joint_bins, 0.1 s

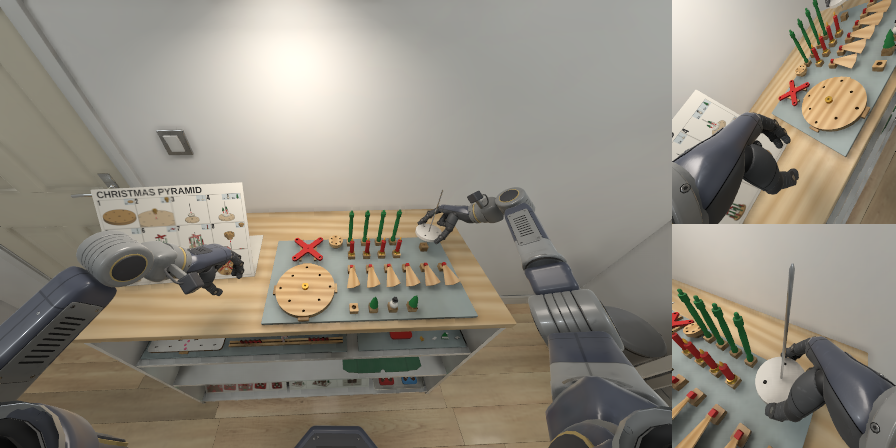R joints 38 69 -47 32 86 -74 -23, 658 -311 100, -15 51 -84, 97 23 -3, 76, tips 15 5 125, 24 96 127, 6 95 126, -10 42 56, -22 41 51. L joints 83 69 -80 119 72 -71 5, 425 265 152, 0 0 -100, -90 43 0, 40, tips 15 -19 124, 24 -74 125, 6 -74 125, -10 -40 66, -21 -39 59. Torso joints 631. Base. Camera 117 1 619, 74 1 -67, 1 -100 0

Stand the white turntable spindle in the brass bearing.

128 128 128 128 128 128 128 162 128 128 128 128 128 128 128 128 128 128 128 128 128 128 128 128 128 128 128 128 128 128 107 128 128 128 128 128 128 128 128 128 128 128 128 128 128 128 128 128 128 128
